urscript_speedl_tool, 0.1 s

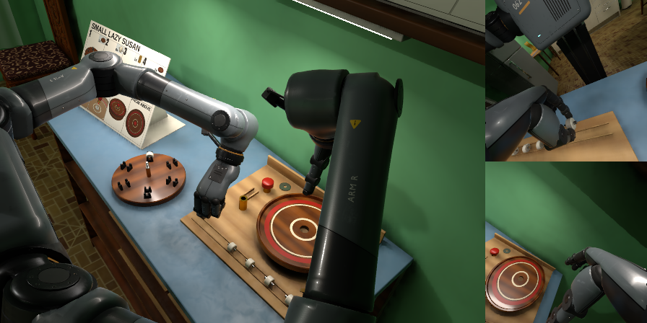R 177 439 484, 0 100 0, 80 0 60, 96, tips 17 -13 122, 29 106 123, 6 107 125, -18 107 121. L -50 687 614, 0 100 1, 48 -1 88, 7, tips 16 -30 123, 25 -62 125, 6 -44 73, -13 -40 66. Base. Camera 776, 3 65 76, 100 -4 0

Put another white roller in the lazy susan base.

speedl(in_tool([0.000, 0.000, 0.000, 0.00, 0.00, 0.00]), a=5) # right
rq_move(0) # right
set_thumb([0.000, 0.000, 0.000]) # right
set_index([0.000, 0.000, 0.000]) # right
set_middle([0.000, 0.000, 0.000]) # right
set_ring([0.000, 0.000, 0.000]) # right
speedl(in_tool([0.224, 0.051, -0.021, -0.03, 0.00, -0.22]), a=5) # left
rq_move(255) # left
set_thumb([0.000, 0.000, 0.000]) # left
set_index([0.000, 0.000, 0.000]) # left
set_middle([0.000, -0.001, -0.012]) # left
set_ring([0.000, 0.000, -0.012]) # left
set_base([0.000, 0.000, 0.00])
